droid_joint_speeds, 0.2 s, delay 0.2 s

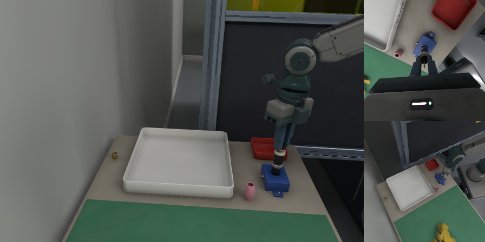R joints -12 2 -12 119 0 59 36, 432 -1 125, 1 0 -100, -60 -80 0, 15. Torso joints 424. Camera 438 699 523, 32 -83 -46, -93 -37 2

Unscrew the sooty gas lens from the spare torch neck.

[0.06, -0.01, 0.06, -0.01, 0.00, 0.02, -2.07, 1.00, 0.000]
